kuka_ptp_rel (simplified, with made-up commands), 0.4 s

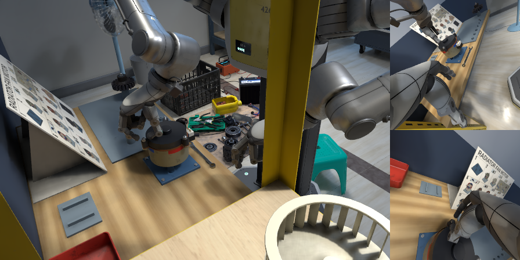R joints 118 25 -109 89 -90 81 -53, 586 13 109, 0 0 -100, 72 -69 0, 7, tips 17 34 122, 18 68 124, 7 47 80, -11 44 71. L joints 103 97 -126 128 -71 23 153, 429 265 67, 0 0 -100, -56 83 0, 104, tips 9 10 133, 26 -112 134, 7 -112 135, -11 -43 71. Torso joints 660. Base. Camera 901 583 553, -53 -63 -56, -72 69 -8

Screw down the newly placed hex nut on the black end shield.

R: GRIP(0.0)
R: SET_thumb({thumb_x 1.7, thumb_y 5.3, thumb_z 0.1})
R: SET_index({index_x 1.2, index_y -6.9, index_z 0.2})
L: GRIP(103.1)
